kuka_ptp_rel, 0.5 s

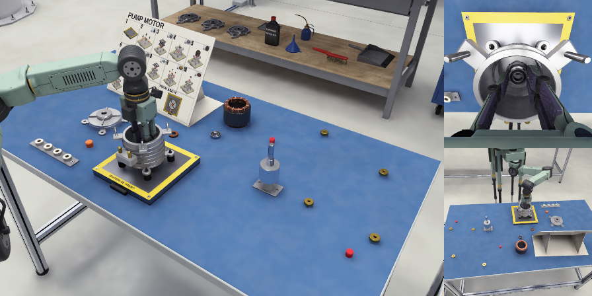R joints -40 105 79 101 74 98 -46, 704 -107 95, 0 0 -100, -29 -96 0, 33. Torso joints 618. Base. Camera -122 -608 796, 75 25 -61, 31 -95 0

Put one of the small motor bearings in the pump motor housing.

PTP_REL {A1 -0.06, A2 -0.53, A3 0.65, A4 0.43, A5 0.60, A6 -0.60, A7 -0.11}
GRIP(23.3)
